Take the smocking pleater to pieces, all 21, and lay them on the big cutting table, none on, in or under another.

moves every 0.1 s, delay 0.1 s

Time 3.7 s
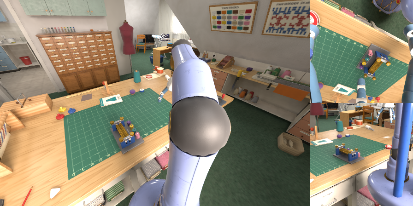C537 R524587360501600499415501447142t500418647i571541647m429541647e518536282

hold
R497502501
R492506502
R486511504
R480516504
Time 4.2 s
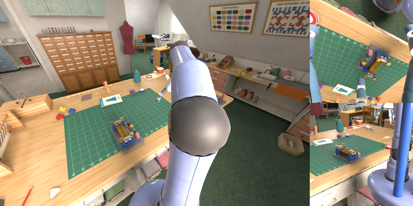C537 R522589361501600499415501447142t500418647i571541647m429541647e517536282

R476521506
R472525507
R470527508
R469527507
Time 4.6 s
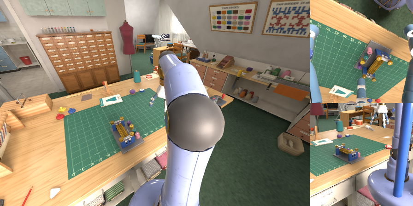C537 R509600364502600499415501447142t500418647i571541647m429541647e516537285

R468528506
R467528505
R467527506
R467527507
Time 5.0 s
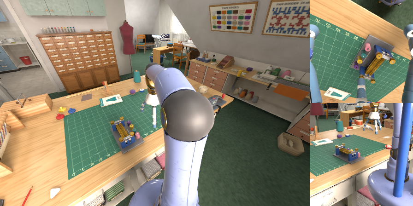C537 R495612367502600499415501447142t500418647i571541647m429541647e514538290

R467527508
R467527508
R468526507
R470524507
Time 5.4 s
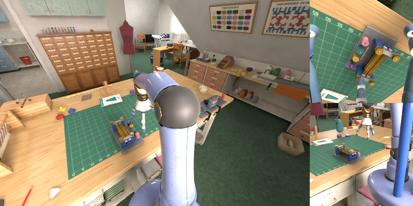C537 R481624370502600499415501447142t500418647i571541647m429541647e511540299

R473522507
R478519505
R484514504
R489509503
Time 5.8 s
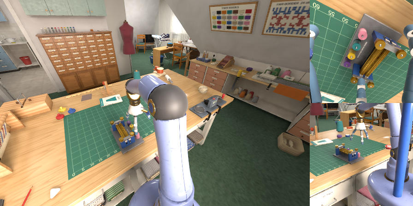C537 R472631372502600499415501447142t500418647i571541647m429541647e508543304

R493505502
hold
hold
R501499500
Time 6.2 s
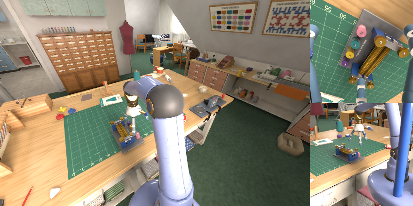C537 R469633373501600499415501447142t500418647i571541647m429541647e507544307

hold
hold
R501499500
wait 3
R500501500500498500500t500506500i495497500m505497500
R500503499500495500500t500512500i490494500m510494500
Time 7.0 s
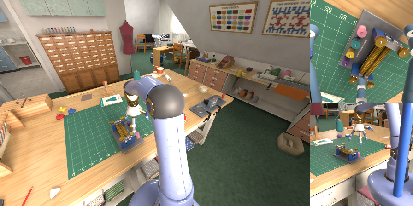C537 R470633373501600499415501447142t500418647i571541647m429541647e507544307

R500505499500493500500i490494500m510494500
R501506500500491500500t500509499i491495499m509495499
R501508500500488500500t500506500i491495500m509495500
R501509500500486500500t500506500i490495500m510495500
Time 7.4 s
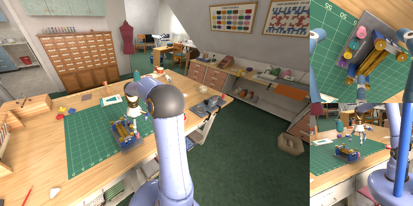C537 R470635373501600499422500438119t500432647i559534647m441534647e507544308

R501508499500486500500t500506500i490494500m510494500
R501508499500486500500t500507500i490494500m510494500
R501507499500488500500t500507500i490494500m510494500
R500506499500491500500t500508500i490494500m510494500
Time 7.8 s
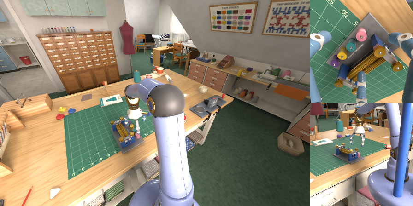C537 R471639372502600499437500423097t500439647i547527647m453527647e508545309

R500505499500494500500t500508500i490494500m510494500
R500503500500496500500t500509500i490494500m510494500
R500501500t500509500i489494500m511494500
R500500500t500509500i489494500m511494500
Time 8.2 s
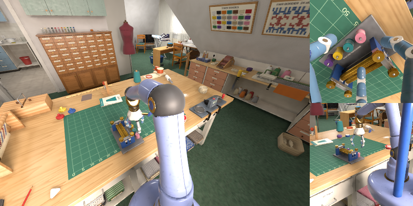C537 R471641372502600499444500417072t500449647i536520647m464520647e508545309

Rt500512500i490494500m510494500
Rt500512500i495497500m505497500
Rt500512500i496498500m504498500
Rt500506500
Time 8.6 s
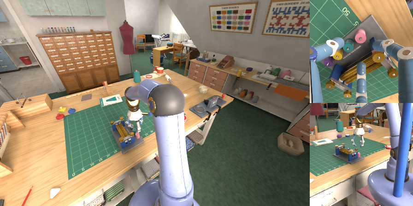C537 R471641372502600499443500417048t500463647i526515647m474515647e508545309

Rt500512496i483490493m517490493
Rt500502500i499500500m501500500
Rt500505499i495497498m505497498
Rt500500502i508504503m492504503
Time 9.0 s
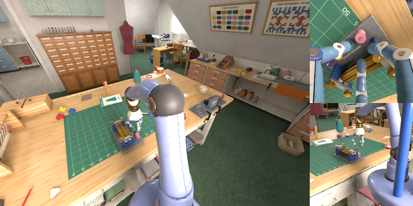C537 R471641372502600499443500418030t500472645i518510645m482510645e508545309

Rt500501501
hold
R500500500
R500504500i501501500m499501500
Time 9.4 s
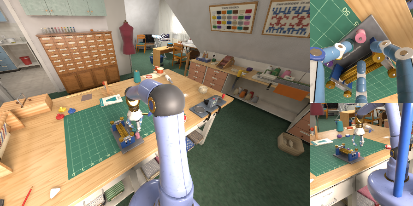C537 R471641372502600499443500418038t500472647i524513647m477513647e508545309

R500510500
R501516500
R500521500
R500525500
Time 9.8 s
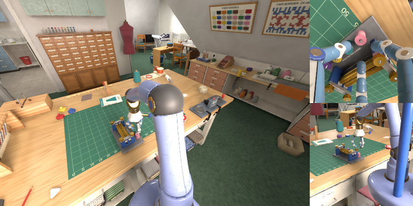C537 R471646372502600499443500418039t500472647i524514647m476514647e507546312

R499527500
R499524500
R499520500
R500515499
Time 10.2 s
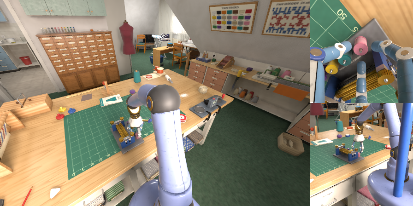C537 R471657372502600499443500418040t500472647i524514647m476514647e506549317

R500510500
R500505500
hold
hold
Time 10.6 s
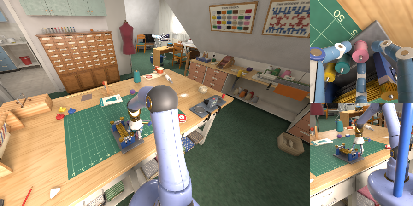C537 R471661372502600499443500418040t500472647i524514647m476514647e506550318

Rt500502500i498499500m502499500
Rt500505500i496498500m504497500
Rt500505500
Rt500505500i496498500m504497500
Rt500505500i496497500m505498500
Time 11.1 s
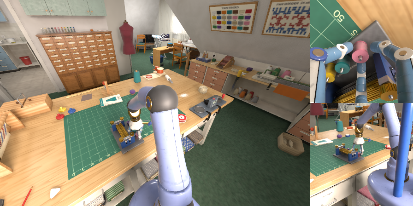C537 R471661372502600499443500418032t500477647i521512647m479512647e506550318

Rt500505500i496497500m505498500
Rt500505500i496497500m501500500
Rt500500499i495498500
R500500500t500502499i499500500m502498499
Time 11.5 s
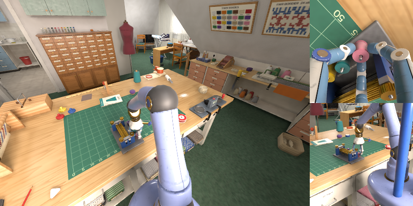C537 R471661372502600499443500418025t500480647i517510647m481512647e506550318

Rt500506497i495497497m508495496
Rt500510497i491494495m513492495
Rm512493495
hold
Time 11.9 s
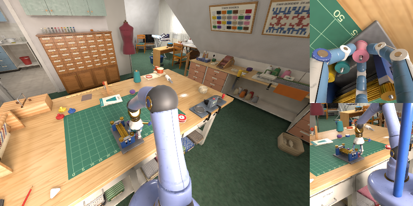C537 R471661372502600499443500418023t500481647i516509646m482511647e506550318

Rt500509496
R501497500
R501493500
R501489500
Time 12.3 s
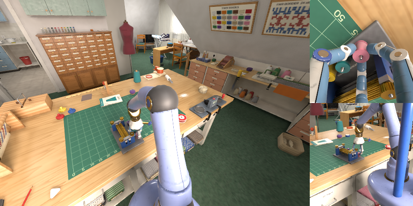C537 R471659372502600499443500418023t500481647i516509646m482511647e506550317

R500486500
R500483500i490494495m512492494
R501481499t500509496i490493495
R500483500
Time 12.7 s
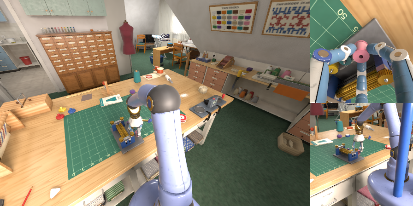C537 R471653372502600500443500418022t500481647i516509646m482511647e507548314

R500485500
R500490500
R500493500
Rt500508497i491494496m510492495
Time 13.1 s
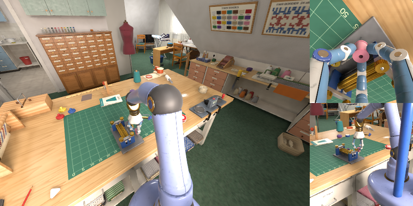C537 R471648372502600499443500418022t500481647i516509646m483511647e507546312

hold
hold
hold
R504500504
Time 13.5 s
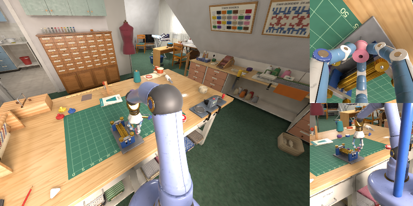C537 R471648372502600499443500418023t500481647i516509647m482511647e507546312

R509499510
R515499516
R519499521
R522500527
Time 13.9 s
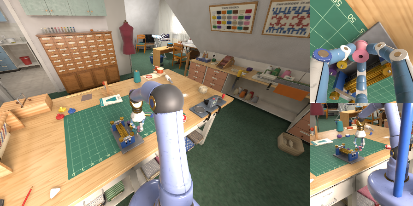C537 R476647379502600499443500418023t500481647i516509647m482511647e509548316

R523500532
R523501536
R522501537t500509496i491494495
R523501537t500510495i490493494m511492494
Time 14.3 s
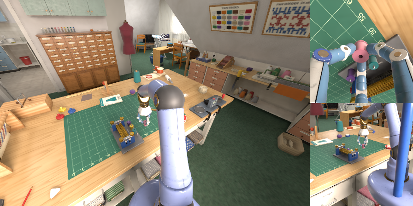C537 R486648393502600499443500418023t500481647i516509646m482510647e512554325

R523502537t500511495i489492493m513491493
R523503536t500512494i488492493m514490492
R522503535t500511495i489493494m513491493
R522502536501500500500t500512495i488492494m514490493
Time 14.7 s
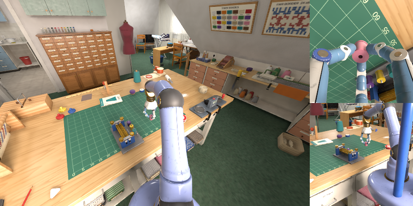C537 R496649409502600499444500417022t500481647i516509646m482510647e515564335

R520503535
R518510533
R516517528
R510521517
